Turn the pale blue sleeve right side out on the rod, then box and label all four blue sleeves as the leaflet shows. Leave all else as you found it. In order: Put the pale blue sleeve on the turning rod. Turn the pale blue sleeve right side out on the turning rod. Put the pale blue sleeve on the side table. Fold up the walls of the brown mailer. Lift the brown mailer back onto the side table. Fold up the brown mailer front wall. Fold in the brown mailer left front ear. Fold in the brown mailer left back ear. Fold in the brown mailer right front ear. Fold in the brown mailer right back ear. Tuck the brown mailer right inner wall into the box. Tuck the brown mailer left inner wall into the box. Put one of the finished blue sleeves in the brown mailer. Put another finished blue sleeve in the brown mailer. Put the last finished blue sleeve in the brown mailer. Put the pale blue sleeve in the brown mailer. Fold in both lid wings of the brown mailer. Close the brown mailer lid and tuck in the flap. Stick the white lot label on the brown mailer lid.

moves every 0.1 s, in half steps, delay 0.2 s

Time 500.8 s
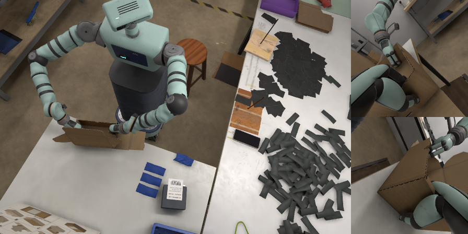C565 R392810361493595471596499472005t512531604i517547603m503550604e343752442 L444802362490600502599510494000t512469604i518459605m504460603e522709362

R497514505t500499500i500501500m500501500 L502498500t500501500i501499500m500499500
R497510505t500499500i500502500m500502500 L502496500t500501500i501499500m501498500
R497506505t500499499i500503500m500503500 L502496500t500501500i501497500m500497500
R496498507495498497500t500498499i500503500m500504500 L504492501t500502499i500498499m501497500
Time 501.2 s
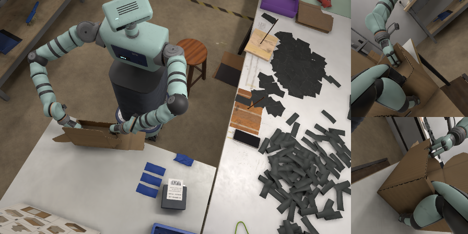C565 R392810361493595471596498472009t512528604i517548603m503551604e343751442 L445802362490600502599510494001t513472604i518457605m503459604e522708362

R500472510504494491500t500490499i500510501m500509500 L510468502t500509500i501485501m500489501
R504442511514488484500t501489501i501510502m500507501 L516444503t500514500i500482500m500484501
R506424511520486484500t501492501 L518438504502500500500t500515501i499482500m500481501
R506420511522486482500t500497501i501504501 L520444504501500504500t500500501i499499500m500496501
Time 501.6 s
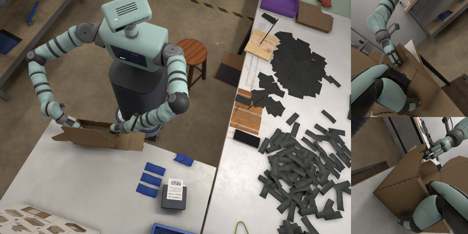C565 R392804362501597475597493476025t512520604i517556604m503559605e342749442 L447796362490600501599510494020t512479604i519445606m503448604e525702364

R502422509522488482500m500501500 L530462502501500513500t500501500i499499500m500497500
R501426506520488482500i500502500m500502500 L545484501504502521500t500501500i500499500m500498500
R513444507502496480500t500496500i500505500m500505500 L557502500504502529500i500495500m500495500
R527466508485506476500i500505500 L564510499503500533500t501500500i500498500m500498500
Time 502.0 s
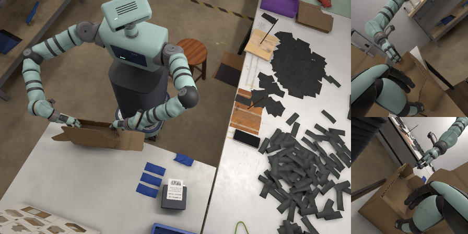C565 R393788365515598492597484484031t512517605i518560605m503561605e342742438 L453788362482598503598519494032t512484605i518439606m503440605e539702367

R530476513479512475500 L567512502501500535500t501500500i500499500m500498500
R526478512481514475500 L567514504501500535500t500499500m500499500
R526480512485516474500 L565514503503500535500
R527482510487520473500 L565514502503500535500t500499500i500501500m500501500
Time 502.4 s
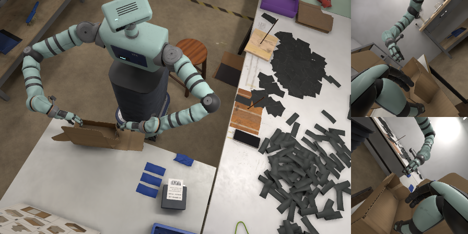C565 R399781366531593477592465480039t512513605i518565605m503565605e340746446 L466790362458591504590542494036t513485605i518437606m503436605e566725376

R527482510490522471500 L563516501503498535500
R527484510492522472500 L561518501503498535500t500499500m501500500
R527486508494522470500 L557522500503500535500m500501500
R527486506496522471500 L551528501503500535500
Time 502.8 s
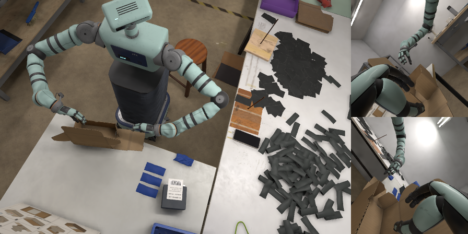C565 R406777367544583465579446470040t512513605i518565605m503565605e339753454 L479792362436577506577564495035t513484605i518437606m504437605e580740390

R525488505498522471500 L543536499503500535500
R525490505500522471500 L539542498503498535500
R525492505502522472500 L533548497503498535500
R523492505504522472500 L527554498501500535500
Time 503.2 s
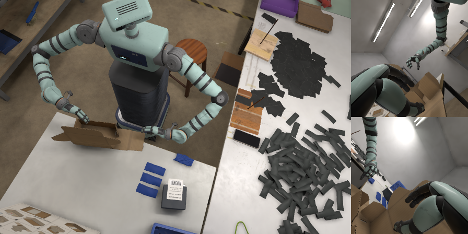C565 R412774368554572456559430459040t512513605i518565605m503565605e341760460 L488799362418557507557582496034t513484605i518437606m503438605e581752397

R523492505506520473500 L523554499501500533500
R523492505508520473500 L516548501502500529500
R523492505510520473500 L497534505502498519500
R524492503512520474500 L478520506502498509500
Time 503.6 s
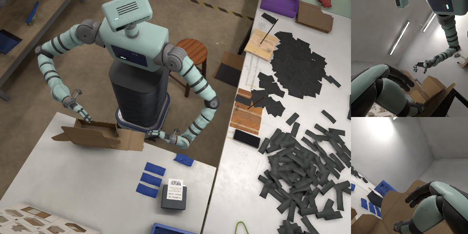C565 R417772368560562450536423448040t512513605i518565605m503565605e342763463 L494809361407535508535594497034t513484605i518437606m503438605e574768399

R522494501513520476500 L481508504
R522496501513518476500
R527496500515518479500
R531496500519518479500
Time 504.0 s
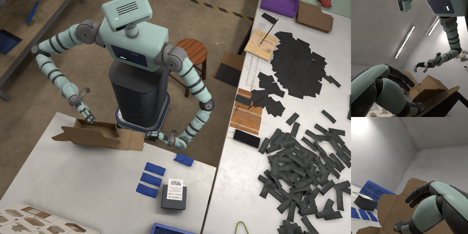C565 R422770367564555446513424437040t512513605i518565605m503565605e340758459 L490812362405532507531595498034t513484605i518437606m503438605e571773399

R535498499524520483500e506478450 L500498502
R540500496528520485500e512480441
R542504495530516492500
R544508495533514501500
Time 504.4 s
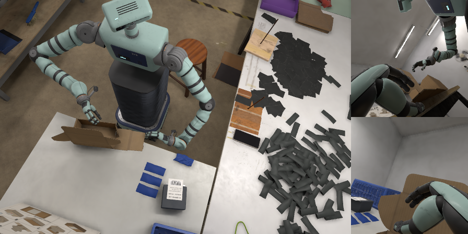C565 R429770366564555446494433426040t512513605i518565605m503565605e341755452 L490812362405532507532595498034t513484605i518437606m503438605e571773400

R544510493535512509500
R543510491533510517500
R540510492530508521500
R536512493528506524500e542466427
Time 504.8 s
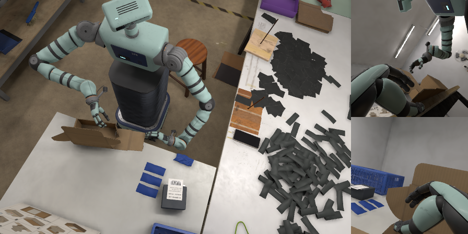C565 R439774364556571456487455411040t512513605i518565605m503565605e348750433 L490812362405532507532595498034t513484605i518437606m503438605e571773400

R534512493525504526500e546462430
R535514491525502528500e553464434
R533514491524502530500e556464438
R529512490522502529500e559464443
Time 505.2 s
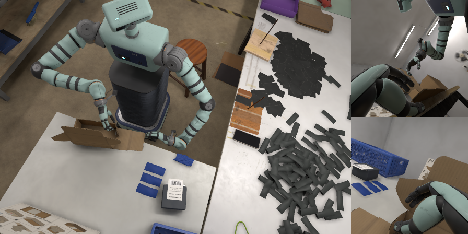C565 R446778363542585468490469405040t512513605i518565605m503565605e355745421 L490812362405532507532595498034t513484605i518437606m503438605e571773400

R526512491520502529500
R526510491519502528500
R526512491521502527500
R526512493521502527500
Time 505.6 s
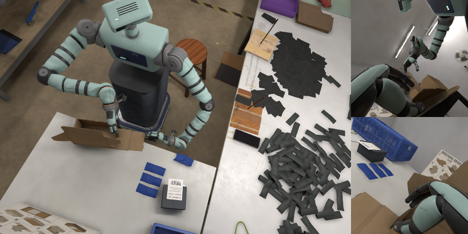C565 R452782360521596483494484402040t512513605i518565605m503565605e368738409 L490812362405532507532595498034t513484605i518437606m503438605e571773400

R520508494514502521500
R513508495509502514500t500498500i500502500m500502500
R511526494
R512546492
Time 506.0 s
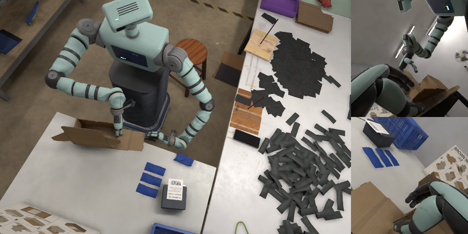C565 R456786359503600495494496400040t512513605i518565605m503565605e381733401 L491812362405532507532595498034t513484605i518437606m503438605e571773400

R509554494t500497500i500503500m500503500
R509556496i500502500
R509556496t500496500i500504500m500504500
R507552497m500503500
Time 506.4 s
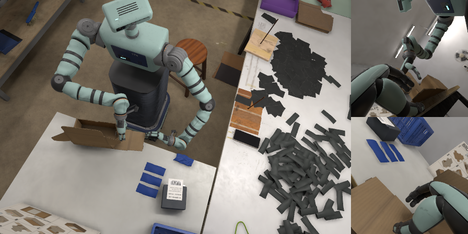C565 R459798357501600497494497400046t512510605i518569605m503569605e387741400 L490812362405532507532595498034t513484605i518437606m503438605e571773400

R504532501500500500500
R500508502
hold
hold
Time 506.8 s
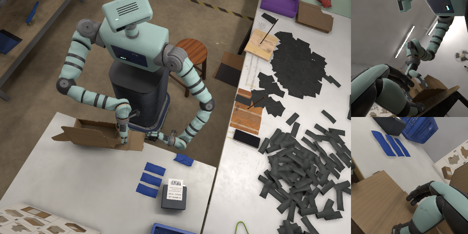C565 R460806356501600497494497400052t512507605i518571605m503572605e389746401 L490812362405532507532595498034t513484605i518437606m503438605e571773400

hold
hold
R498496502
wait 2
R489502502500502500500 L487498503500502500500
R484508501500504500500e491500502 L475500503
R482512500e491502504 L469500502500502502500
R482512498500504500500e493506505 L471498500500504502500
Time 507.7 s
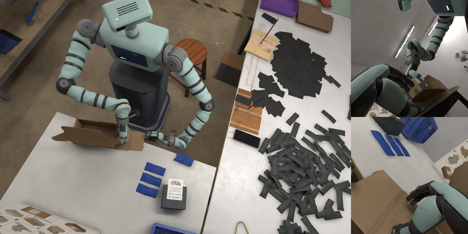C565 R459807356501600497493497400052t512507605i518571605m503572605e388746401 L489813362405532508532595498034t513484605i518437606m503438605e570774399

R488506499 L471498502
L473496502500502502500t500497500i500504500m500502500
R499498504 L481490502t500495500i500506500m500505500
L493486503500500502500t500492500i500506500m500507500
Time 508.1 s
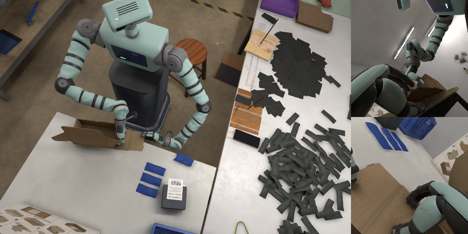C565 R456809355501600497491497400052t512507605i518571605m503572605e387746402 L483813362405531510531595498034t513484605i518437606m503438605e567775397

L498484502t500495500i500506500m500505500
L498484502500500502500t500495500i500506500m500505500
R500496502 L498484502499500504500t500496500i500506500m500505500
L497486503t500495500i500506500m500505500
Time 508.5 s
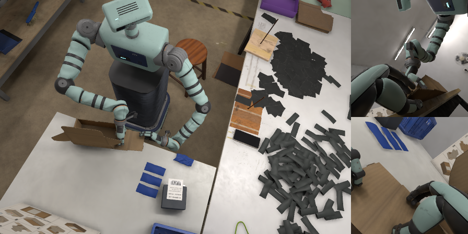C565 R456809355501600497491497400052t512507605i518571605m503572605e387747402 L481811362405529510529596497020t513477605i518445606m503445605e566775397

L497490503t500495500i500507500m500505500
Lt500495500i500507500m500505500
Lt500494500i500507499m500505500
L500496502t500494500m500505500
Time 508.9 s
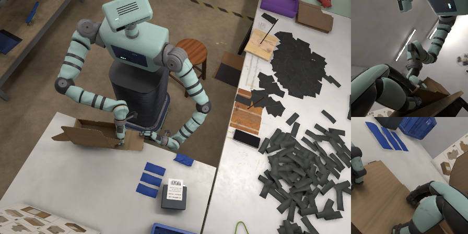C565 R456809355501600497491497400052t512507605i518571605m503572605e387746402 L480809362404527510527596497008t513472605i518453606m503451605e567775397

Lt500499499i500502499m500505500
Lt500490496i499507497m500502498
Lt501481492i498513495m500503497
Lt503474488i498517492m500505496
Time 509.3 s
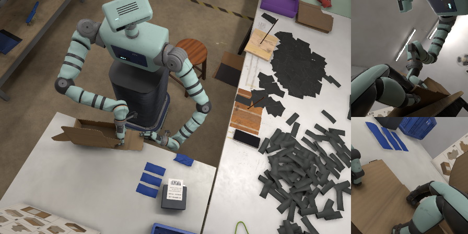C565 R456809355501600497491497400052t512507605i518571605m503572605e387746402 L480809362404527510527596497001t513470605i518457606m503456606e567775397

Lt503476489
Li501518491
L500496502500500500500i499517492
R497498503 Lm501505498
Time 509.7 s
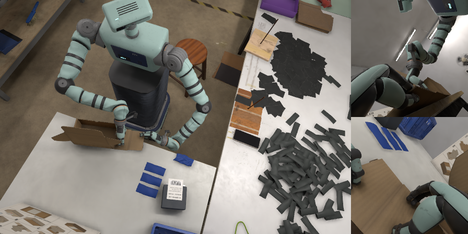C565 R456809355501600497491497400052t512507605i518571605m503572605e387746402 L480809362404527510527596497000t512467604i517458606m503456604e567775397

R485498503
R472500504
R468500506
R468500506
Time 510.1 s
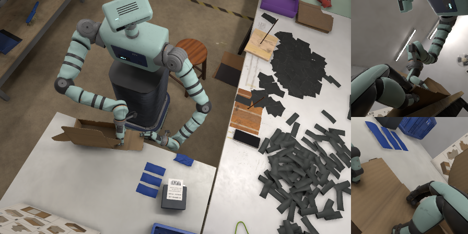C565 R454809355501600497491497400052t512507605i518571605m503572605e384747403 L480809362404527510527596497000t513467604i517457606m503457604e567775397

R466498505t500499500
R466496505
R466496505
R466498505t500500499
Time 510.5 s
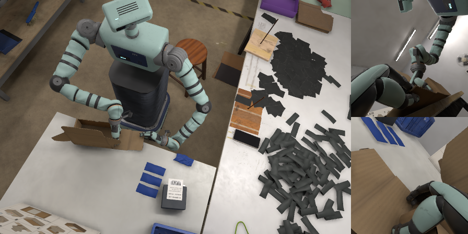C565 R447809356501600497491497400052t513507605i518571605m504572605e378746405 L480809362404527510527596497000t513467604i517457606m503457604e567775397

R474504505m499501500
R483506503
R489504502
Rt497500500
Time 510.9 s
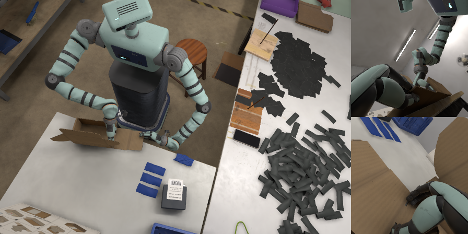C565 R442810357501600497491497400052t514507604i518571605m504571605e374746407 L480809362404527510527596497000t513467604i517457606m503456604e566775397

Rt496500500
Rt495500500
Rt494500500m499501499
R496506501
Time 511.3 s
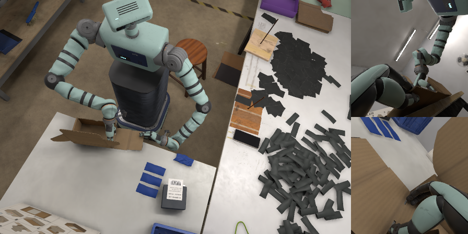C565 R441810357501600498491498400052t516507604i518571605m504572605e374746407 L480809362404527510527596497000t513467604i517457606m503456605e566775397

R496508501t493500501
R496510501m499502500
Rt493500500
R496512501t493500500
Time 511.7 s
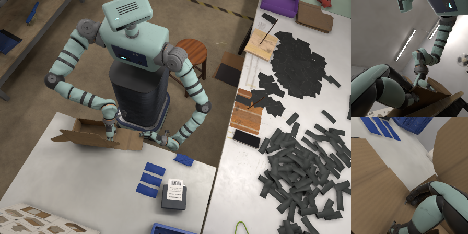C565 R441810357501600498491498400052t515506604i518571605m503571605e374746407 L480809362404527510527596497000t513467604i517457606m503456605e566775397

Rt492500500
hold
Rm500501501
R493512503t492500499m501501501
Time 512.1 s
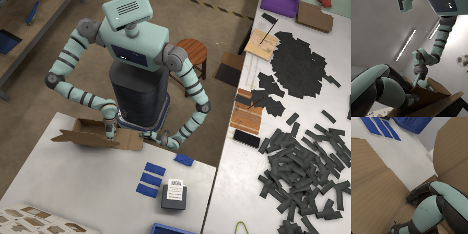C565 R441810357502600499490499400053t514506605i518571605m503572605e374746407 L480809362404527510527596497000t513467604i517457606m503456605e566775397

Rt497501500i500498500m501499500
Rt498506500i500495500m501497500
Rt499511499i500493499m500495499
Rt498509500i500496500m500498500
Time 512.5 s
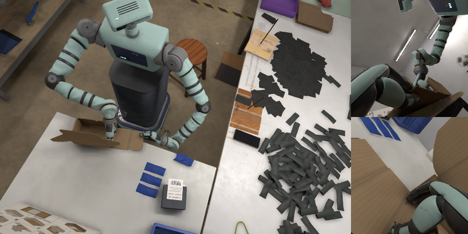C565 R441810357502600498490499400052t514506605i518570605m503572605e374746407 L480809362404527510527596497000t513467604i517457606m503456605e566775397

Rt498507500i500501500
Rt498504500i500503501m500502500 Li498518491m500504498
Rt498502500i500504500 L500496500
Rm500502500 L496484501498500489500
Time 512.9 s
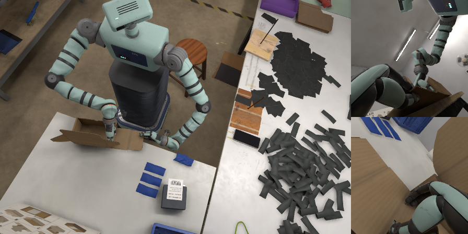C565 R441810357502600499491499400047t515508605i518567605m504569605e374746407 L480809362404527510527596497000t513467604i517457606m503456605e566775397

Rt498501500i500502500 L491468502497500475500
Rm500502500 L487460503496500469500
Ri500501500 L485462505497502467500
Rt498501500 L483462505497502467500
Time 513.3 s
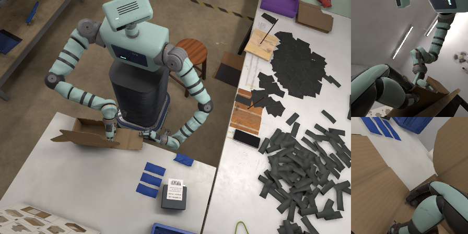C565 R441810357501600499491499400050t515507604i518570605m504569605e374746407 L479806362407535510535593497000t513468604i519458605m503457604e570771396

L479462502497502467500
L479464502496502469500
Rm500502500 L479464502496500469500
L475466501497500467500
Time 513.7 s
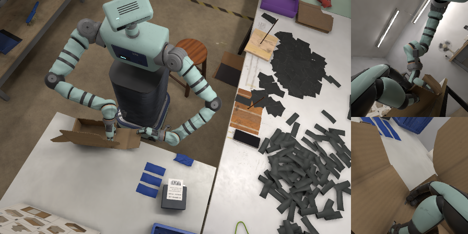C565 R441810357501600499491499400051t515507604i518571605m504569605e374746407 L476798362421560510560580494000t513468604i519458605m503457604e576754391

Ri500501500 L473468500497502467500
L471468502496502469500
L471468502494500468500
L469468504495500466500
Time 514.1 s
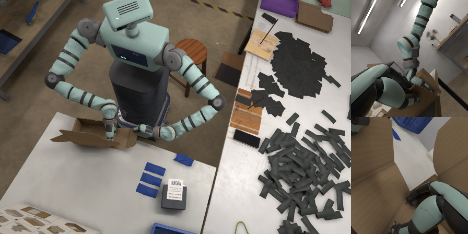C565 R441810357501600499491499400051t514507604i518571605m504570605e374746407 L472793363436576508576565492000t513468604i519458605m503457604e575743386

L466470505497500467500
R498512502 L464470505497502467500
L466472505497502467500
L479480502499500477500
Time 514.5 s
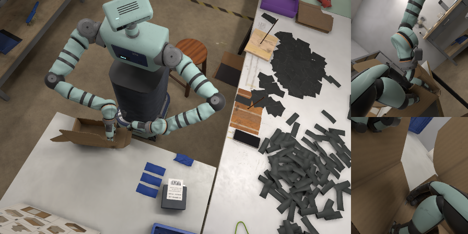C565 R441810357501600499491499400052t514507604i518572605m504570605e374746407 L466786363459591505590542491000t513467604i519458605m503457604e564720375

hold
L498498500
hold
hold
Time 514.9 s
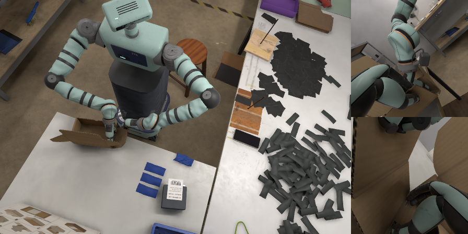C565 R441810357501600499491499400052t514506604i518572605m504570605e374746407 L463783364470595504595530491000t513467604i519458605m503457604e558710372

R495512503
Rt499506500i500496500m500499500
R495508503t499509500i500494500m500498500
R493506503496500499500t500513500i500490500m500494500
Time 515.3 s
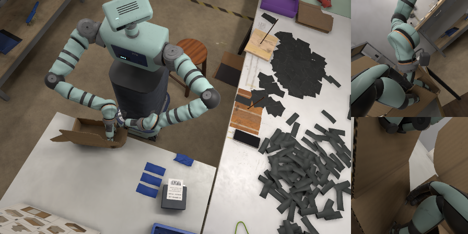C565 R441810357501600499491499400051t514507604i518571605m504570605e374746407 L463783363470595505595530490000t513467604i519458605m503457604e558710372

R491504502495500495500t500520498i499488498m500492499 L498498502
R489504504496500491500t501526495i499485497m500491498 L493494505498500498500t504476489i497518491
R487506503498502489500t500521496i500492498m500494499 L480488506498500491500
R487506503498502489500t500508498i500498500 L472480506499500487500
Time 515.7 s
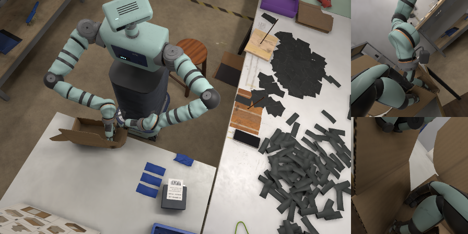C565 R440810357505600498491498400025t514522603i517556604m504562604e371746409 L462783363471596504595529490000t513468604i518458605m503457604e557709372

R491502506499500487500t499495502i500504502m499501502 L471476504499500485500
R493502505500500490500t499491503i500506502m499502502 L471476504499500485500
Rt499491502i500506501m499503502 L470478506497500485500
R497504503t499491501 L468478506497500485500
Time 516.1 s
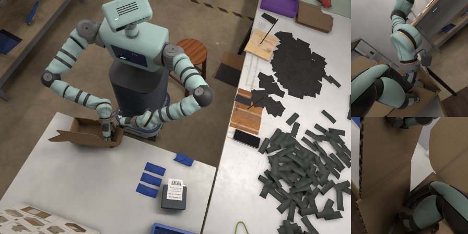C565 R439810357512599497490498401017t514528602i517557605m504559603e368747411 L457780364480598504598520490000t513467604i518458606m503457604e545698370

Ri500503500m500504501 L469480504497500485500
Rt499491502i500502500m500505502 L466482505497500485500
Ri500502500 L464484505497500485500
Rt499491502 L471488504499500487500
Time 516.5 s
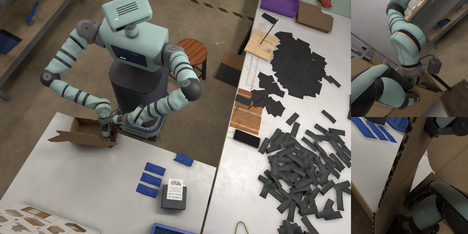C565 R438810357513599497490498401022t514525602i517561605m504559603e367747412 L450777365492600502599509490000t513467604i518457606m503456605e531688371

L483492503
Ri500501500
hold
hold
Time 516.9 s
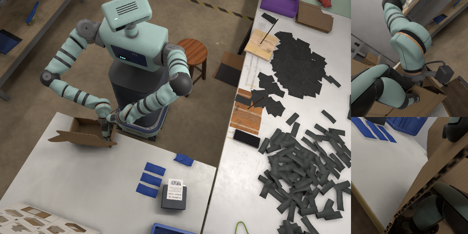C565 R438810357513599497490498401025t514524603i517563605m504559604e367747412 L446776365497600502599503490000t513467604i518457606m503456605e523684372

L520502502501502516500
L538512502504502531500
L548516496504500538500
Rt499495501 L549520490504500540500
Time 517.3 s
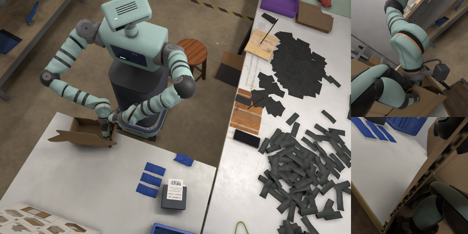C565 R438810357513599497490498401028t514521604i517563605m504560604e367747412 L449778365486599503598514489000t513467604i518457606m503456605e535692370

L549524492504500540500
R500504502t500502500i500492500m500497501 L549528492504500538500
R498492502t501513497i500485498m500493499 L546534493504500540500
R498478502t502525492i500479495m500489498 L542534495504500538500
